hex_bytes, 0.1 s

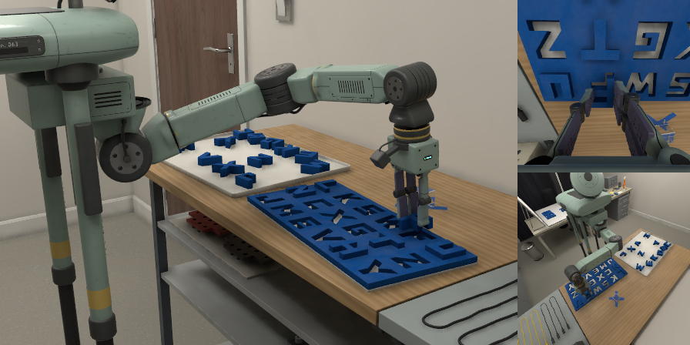R 283 453 1170, 10 99 6, -43 -1 90, 31. Base. Camera 517, -1 30 95, 100 2 0

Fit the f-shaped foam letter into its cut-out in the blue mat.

7FF80080B800800800BFF800800800
